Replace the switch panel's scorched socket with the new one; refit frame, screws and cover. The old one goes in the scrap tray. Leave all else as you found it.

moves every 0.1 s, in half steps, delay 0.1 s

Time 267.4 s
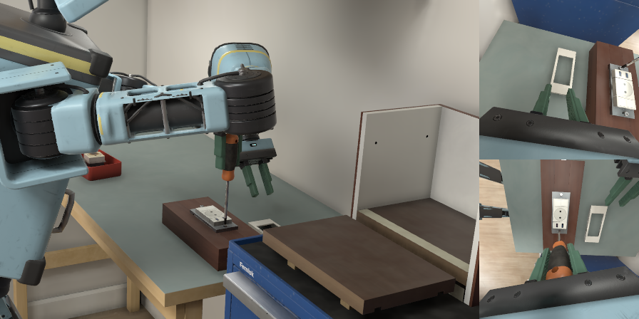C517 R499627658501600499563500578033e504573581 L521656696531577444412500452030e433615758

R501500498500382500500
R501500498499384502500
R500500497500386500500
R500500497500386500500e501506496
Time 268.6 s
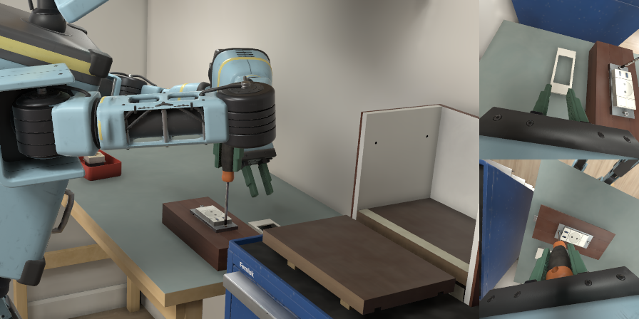C517 R499628657500600501411500546033e505577580 L521656696531577444412500452030e433616758

R500510497500568500500
R500510500499592502500e499492502
R499510502499608502500e499488504
R499510502497616500500
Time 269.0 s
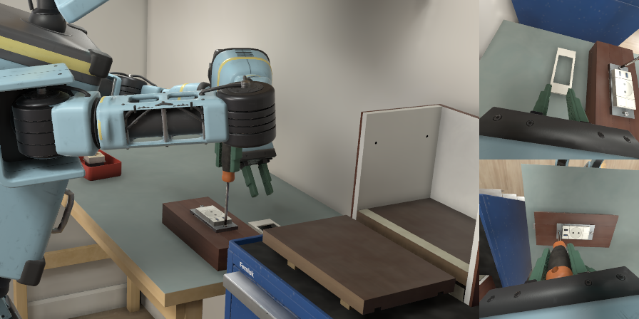C517 R499628657501600501430500572033e504577580 L521656696531577444412500452030e433616758

R499510502500616500500
R499510502500618500500
R499510502500622500500
R502510501500622500500e499492502
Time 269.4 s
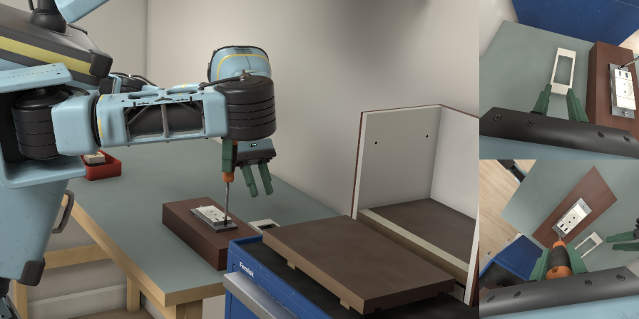C517 R498628658501600500518500598033e504575581 L521656696531577444412500453030e433616758

R502510501500622500500e499490502
R502510501500622500500e499492502
R502510501500622500500e499494502
R502510501500624500500e498492499
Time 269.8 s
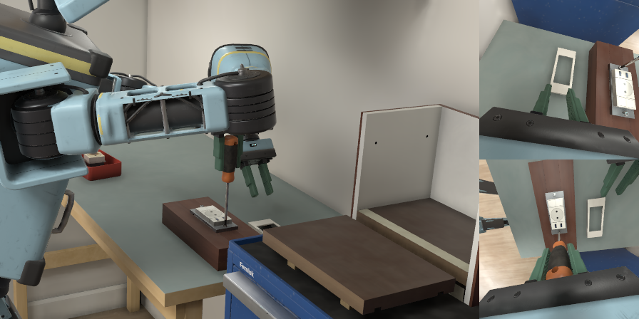C517 R499628658501600499582500557033e504572582 L521656696531577444412500452030e433616758

R502510501500622500500e498492499
R503510500500622500500e498492499
R503510500500622500500e498492499
R503510500500622500500e498490499
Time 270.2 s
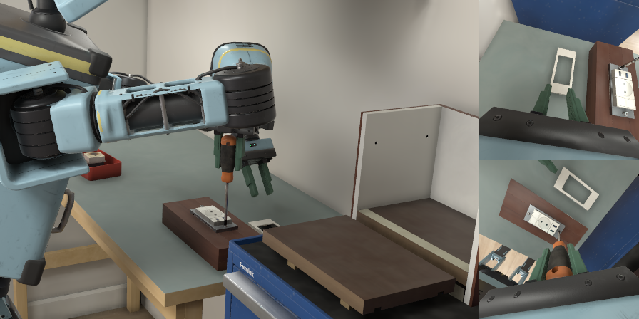C517 R499628658500600499592500461033e503570582 L521656696531577444412500452030e433615758

R503510500501622498500
R501510498501624498500
R501510498501622498500
R501510498500598500500
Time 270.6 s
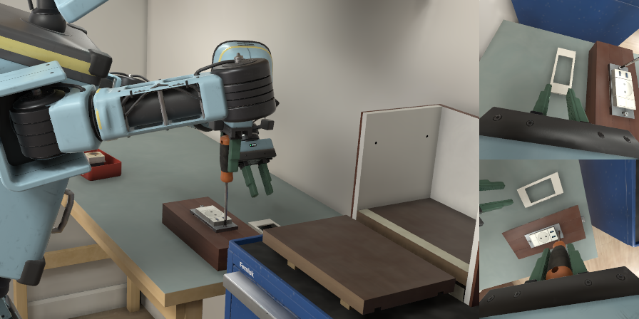C517 R499628658499600499538500408033e503567581 L521656696531577444412500453030e433616758

R502500501500468500500
hold
R502500501500462500500
hold
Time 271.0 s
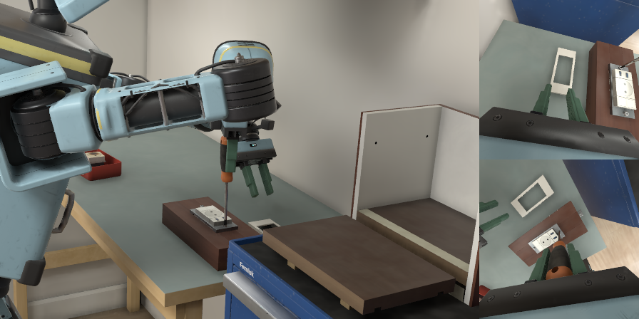C517 R499628658499600500513500401033e503567581 L521656696530577444412500452030e433616758

R500500500
R500494500
R500482500
R499470502500492500500
